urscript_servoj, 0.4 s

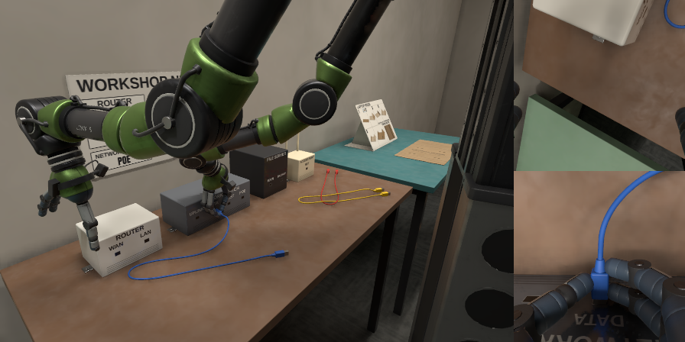R joints -18 19 53 -39 -96 -55, 523 -166 59, 1 -9 -100, 21 97 -8, 9, tips 0 -13 145, 12 13 146, -12 13 146. L joints 0 27 64 0 -111 0, 640 222 175, 34 0 -94, -94 0 -34, 126, tips 0 75 145, 12 -74 147, -12 -74 147. Torso joints 816. Base. Camera 27 560 514, 42 -84 -35, -90 -44 0
servoj([-0.3055, 0.3375, 0.9244, -0.6772, -1.6679, -0.9658]) # right
rq_move(237) # right
set_thumb([0.000, -0.013, 0.145]) # right
set_index([0.012, 0.013, 0.146]) # right
set_middle([-0.012, 0.013, 0.146]) # right
servoj([0.0029, 0.4712, 1.1227, 0.0009, -1.9418, -0.0029]) # left
rq_move(0) # left
set_thumb([0.000, 0.075, 0.145]) # left
set_index([0.012, -0.074, 0.147]) # left
set_middle([-0.012, -0.074, 0.147]) # left
set_torso([0.816])
set_base([0.000, 0.000, 0.0000])

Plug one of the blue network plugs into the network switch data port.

servoj([-0.3015, 0.3541, 0.8952, -0.6784, -1.6557, -0.9607]) # right
rq_move(255) # right
set_thumb([0.000, 0.003, 0.137]) # right
set_index([0.012, -0.001, 0.140]) # right
set_middle([-0.012, -0.001, 0.140]) # right
servoj([0.0026, 0.4736, 1.1177, 0.0008, -1.9399, -0.0026]) # left
